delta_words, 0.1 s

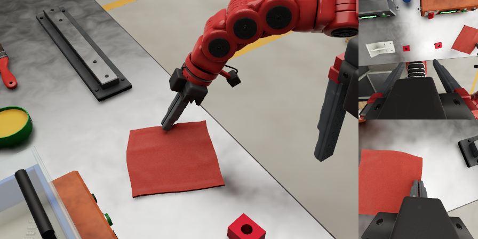R -57 648 644, -47 88 -6, -15 -2 99, 2. L 152 318 236, 1 100 0, -53 0 85, 80. Camera 1518, -3 70 71, 100 5 0

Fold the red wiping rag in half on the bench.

R up 23 near 11 tipaway 13 tipleft 2 close 1 L right 0 tipaway 0
